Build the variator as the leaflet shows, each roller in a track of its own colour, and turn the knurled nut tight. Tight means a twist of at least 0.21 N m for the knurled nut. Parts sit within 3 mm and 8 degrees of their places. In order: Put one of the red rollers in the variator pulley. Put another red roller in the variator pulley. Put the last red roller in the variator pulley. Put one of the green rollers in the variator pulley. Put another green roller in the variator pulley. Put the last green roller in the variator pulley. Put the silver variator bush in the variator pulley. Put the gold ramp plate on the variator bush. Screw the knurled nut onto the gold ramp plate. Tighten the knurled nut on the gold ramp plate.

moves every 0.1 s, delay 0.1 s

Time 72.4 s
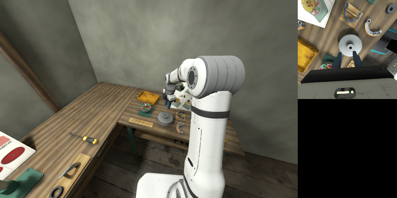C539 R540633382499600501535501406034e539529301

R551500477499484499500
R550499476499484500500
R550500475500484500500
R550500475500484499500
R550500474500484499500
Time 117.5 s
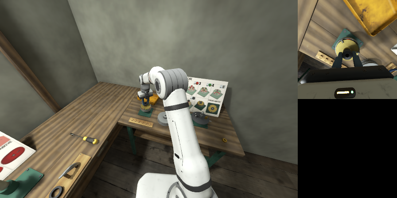C539 R493644404500600500593500537031e518547324

R499501500500516500500
R499501500500516500500
R499501500500517500500
R499501500500517500500
R499501500500516500500
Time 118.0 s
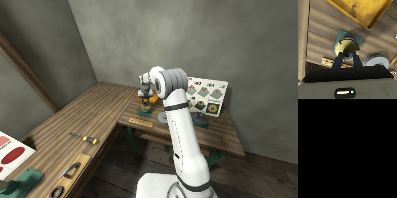C539 R493644404500600500600500509031e518547324

R499501500500516500500
R499501500500517500500
R499501500500517500500
R499501500500516500500
R500501500500516500500
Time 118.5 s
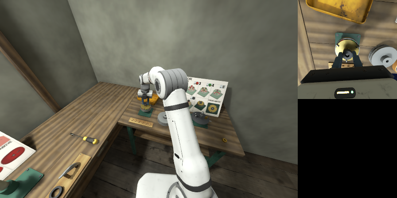C539 R493644404500600500598500480031e518547324

R500501500500517500500
R500501500500517500500
R499501500500517500500
R499501500500516500500
R499501500500516500500
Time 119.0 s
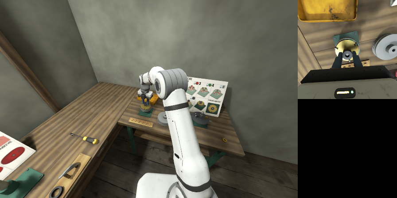C539 R493644404500600500588500453031e518547324

R499501500500513500500
hold
R499501500500502500500
hold
hold
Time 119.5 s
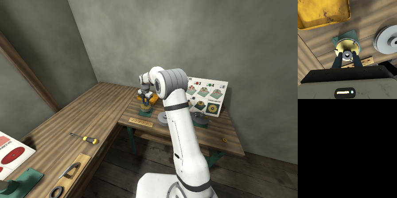C539 R493644404500600500582500443031e518547324

R499501500500509500500
R499501500500524500500
R499502500500536500500
R499502500500540500500
R499502500500541500500
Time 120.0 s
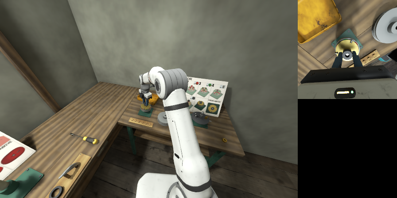C539 R493644404500600500550500414031e518547324

R499501500500541500500
R499501500500541500500
R499501500500541500500
R499501500500541500500
R499501500500541500500
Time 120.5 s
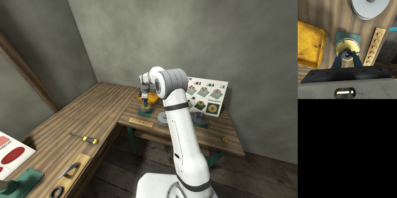C539 R493644405500600500481500402031e518547324

R500501500500541500500
R500501500500541500500
R500501500500533500500
R500501500500517500500
hold
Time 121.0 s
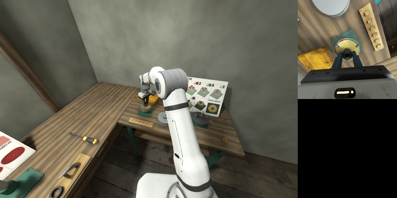C539 R493644405500600500430500429031e518547324

hold
R500500500500500500517
hold
hold
hold
hold
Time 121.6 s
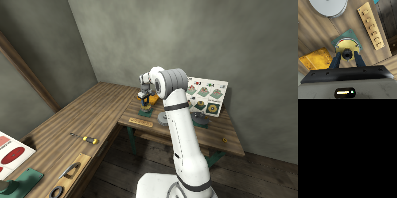C539 R493644405500600500429500429048e518547324

hold
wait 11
R500500500500493500500
R500500500500481500500
R500500499500471500500
R500499499500468500500
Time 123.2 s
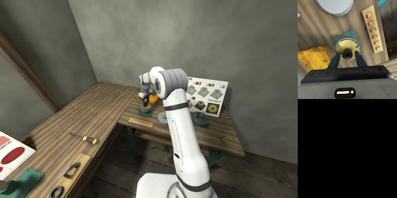C539 R493644405500600500448500415048e518547324

R500499500500468500500
R500500500500468500500
R501500500500467500500
R501500500500467500500
R500499500500468500500
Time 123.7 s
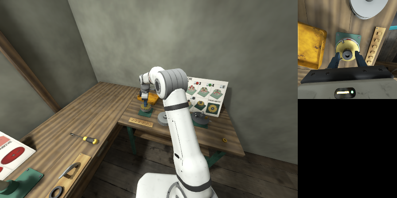C539 R493644405500600500504500400048e518547324

R500500500500468500500
R500500500500468500500
R501500500500468500500
R500500500499468500500
R500499499499468500500
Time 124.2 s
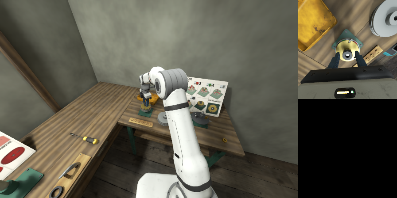C539 R493644405500600500557500418048e518547324

R500500499500468500500
R500500499500467500500
R500500500500467500500
R500500500500468500500
R500499500500468500500
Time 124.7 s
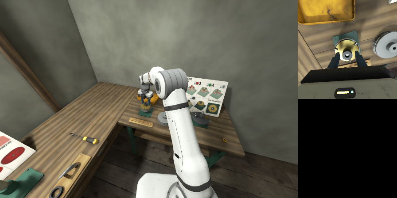C539 R493644404500600500593500463048e518547324

R500499500500468500500
R499500500500468500500
R500500500500468500500
R500500500500467500500
R501499500500467500500
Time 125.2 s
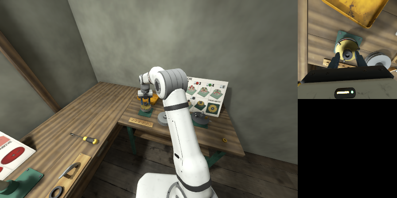C539 R493644404500600500598500521048e518547324

R500500500500468500500
R500500500500468500500
R500500500500468500500
R500499500500475500500
R500499500500487500500
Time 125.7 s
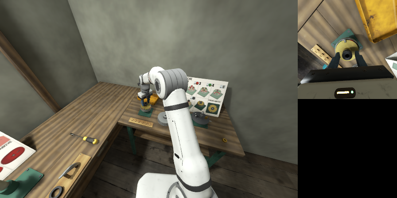C539 R494644404500600500573500568048e518547324

hold
hold
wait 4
R500500499500500500495
hold
hold
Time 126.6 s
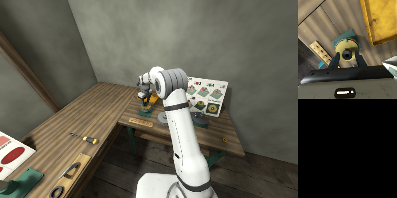C539 R494644404500600500571500571043e518547324

R500499500500500500495
hold
R500500500500500500495
hold
R500500500500500500495
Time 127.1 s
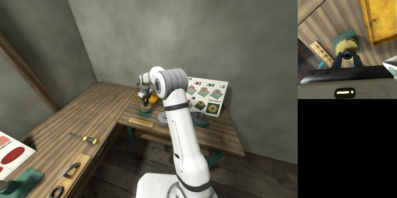C539 R494644404500600500571500571033e518547324

hold
R500499500500500500495
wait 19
R500500500500509500500
R500500500500525500500
R500500500500537500500
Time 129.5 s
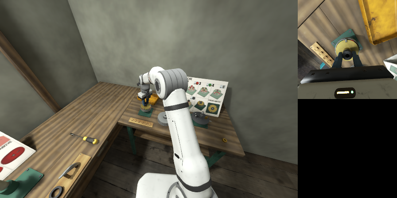C539 R493644404500600500581500559031e518547324

R500500500500541500500
R500500500500542500500
R500500500500542500500
R500500500500542500500
R500500500500541500500
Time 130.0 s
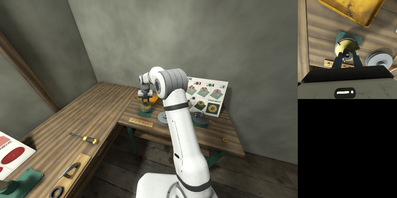C539 R493644404500600500599500489031e518547324

R500500500500541500500
R500500500500542500500
R500500500500542500500
R500500500500542500500
R500500500500542500500
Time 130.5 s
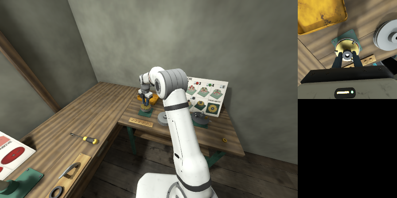C539 R493644404500600500565500424031e518547324

R500500500500542500500
R500500500500542499500
R500500500500542499500
R500500500500541500500
R500500500500541500500
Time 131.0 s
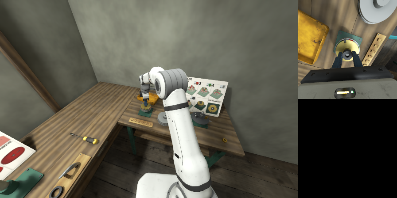C539 R493644405500600500497500400031e518547324

R500500500500542500500
R500500500500542500500
R500500500500542500500
R500500500500533500500
R500500500500517500500
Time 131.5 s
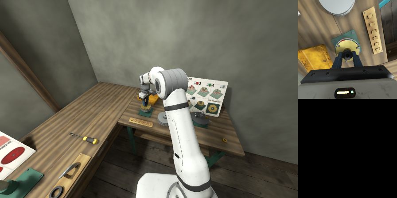C539 R493645405500600500432500426031e518547324

hold
hold
R500500500500500500517
hold
hold
hold
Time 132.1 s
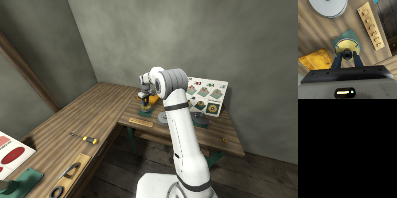C539 R493645405500600500429500429043e518547324

hold
hold
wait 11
R500500500500493500500
R500500500500481500500
R500499500500471500500
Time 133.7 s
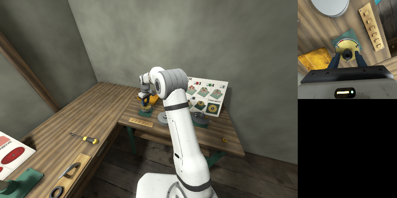C539 R493645405500600500438500421048e518547324

R500499499500468500500
R500500499500468500500
R500500500500468500500
R500500500500467500500
R500499500500467500500
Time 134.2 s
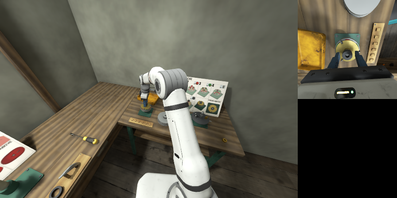C539 R493645405500600500492500400048e518547324

R500500499500468500500
R500500500500468500500
R500500500500468500500
R500499500500468500500
R500499500500468500500
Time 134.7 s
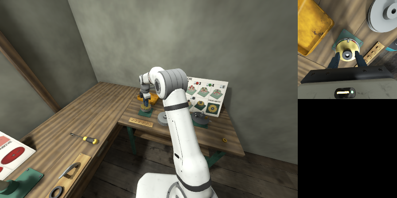C539 R493645404500600500547500412048e518547324

R500500500499468500500
R500500500499468500500
R500500500500467500500
R501500500500467500500
R500500500500468500500
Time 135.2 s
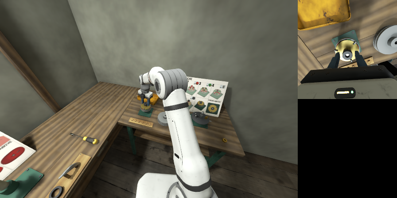C539 R493645404500600500588500453048e518547324

R500500500500468500500
R500499499500468500500
R500499500500468500500
R500500500500468500500
R500500500500467500500
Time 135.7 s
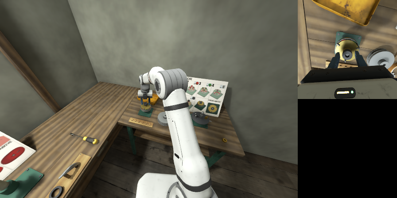C539 R493645404500600500600500509048e518547324

R501500499500467500500
R500499500500468500500
R500500500500468500500
R500500500500468500500
R500500500500475500500
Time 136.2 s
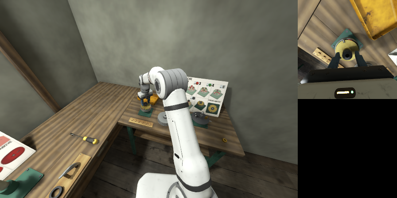C539 R494645404500600500578500562048e518547324

R500499500500487500500
hold
hold
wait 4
R499500500500500500495
hold
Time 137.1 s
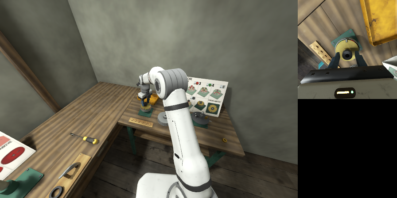C539 R493645404500600500571500571048e518547324

hold
R501500500500500500505
R501500500500500500505
R500500500500500500505
R500499500500500500505
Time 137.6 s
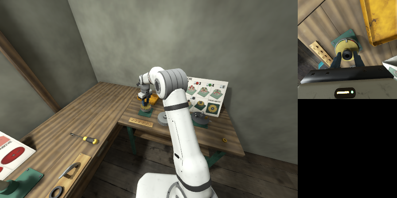C539 R493645404500600500571500571038e518547324

R500499500500500500505
R500499500500500500505
R500500499500500500505
R500500500500500500505
hold
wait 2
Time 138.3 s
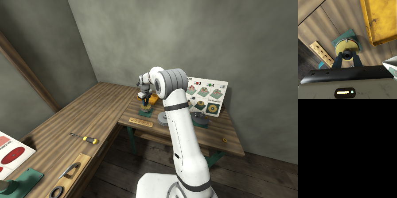C539 R493644404500600500571500571031e518547324

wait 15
R500500500500509500500
R500500500500525500500
R500500500500537500500
R500500500500541500500
R500500500500542500500
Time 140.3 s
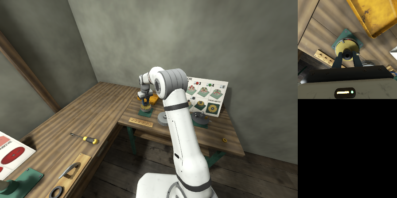C539 R493645404500600500594500533031e518547324

R500500500500542500500
R500500500500542500500
R500500500500542500500
R500500500500541500500
R500500500500541500500
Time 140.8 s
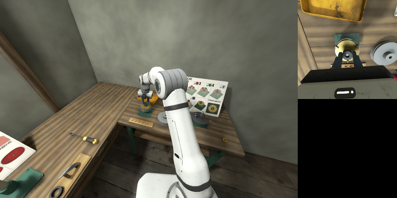C539 R493645404500600500592500460031e518547324

R500500499500542499500
R500500499500542499500
R500500499500542500500
R500500499500542500500
R500500500500542500500
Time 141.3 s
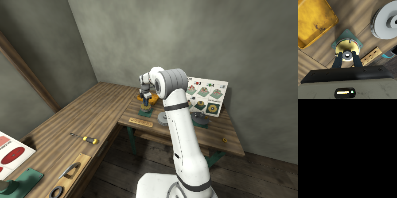C539 R493645404500600500540500408031e518547324

R500500500500541500500
R500500500500542500500
R500500500500542500500
R500500500500542500500
R500500500500542500500
